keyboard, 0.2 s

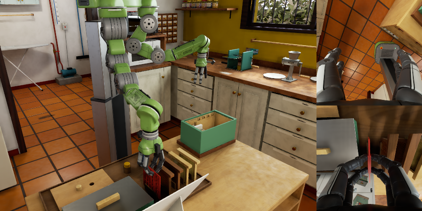R -36 597 794, 0 100 0, 80 0 60, 2, tips 18 -8 146, 18 9 146, -18 9 146, -18 -9 146. L 288 469 1630, 0 100 0, -40 0 -92, 126, tips 18 74 147, 18 -74 147, -18 -74 147, -18 74 147. Base. Camera 725, -1 38 93, 100 1 0

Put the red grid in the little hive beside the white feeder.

R> a1 r12 x2
